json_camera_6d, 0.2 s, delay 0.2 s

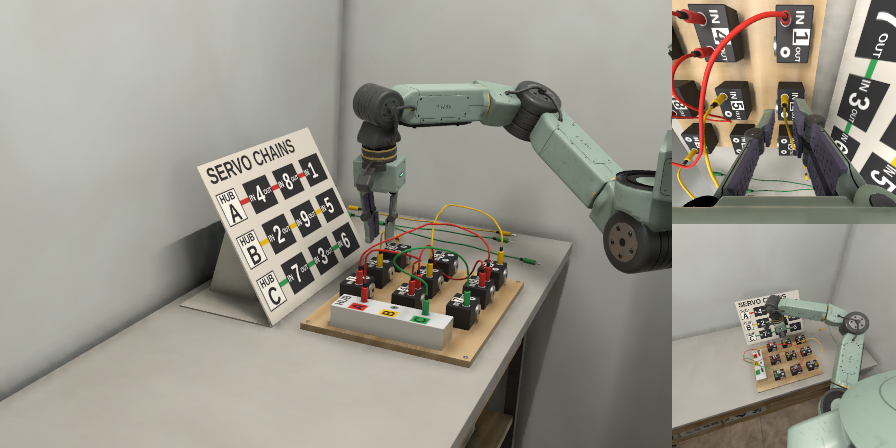R 84 14 1549, 4 90 43, -91 -14 39, 22. Base. Camera 604, 3 -95 -30
{"arm": {"position": [0.084, 0.014, 1.549], "rotation": [-0.412, 0.403, -0.817, -0.910, -0.142, 0.389], "gripper": 0.022}, "base": [0.000, 0.000, 0.000]}

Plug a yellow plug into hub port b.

{"arm": {"position": [0.086, -0.027, 1.546], "rotation": [-0.498, 0.343, -0.796, -0.867, -0.175, 0.467], "gripper": 0.022}, "base": [0.000, 0.000, 0.000]}
